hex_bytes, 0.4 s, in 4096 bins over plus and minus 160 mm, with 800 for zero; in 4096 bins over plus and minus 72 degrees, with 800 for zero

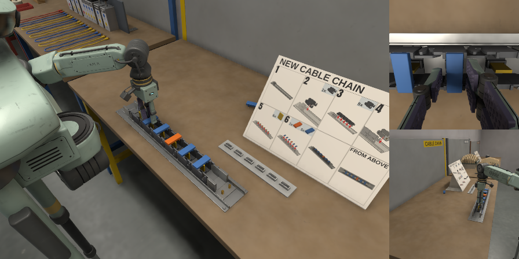R -184 577 711, 0 100 1, -66 0 75, 32. Base. Camera 643, -2 67 74, 100 4 0

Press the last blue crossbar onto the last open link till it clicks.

7487A871C7FB802845BAF800800800
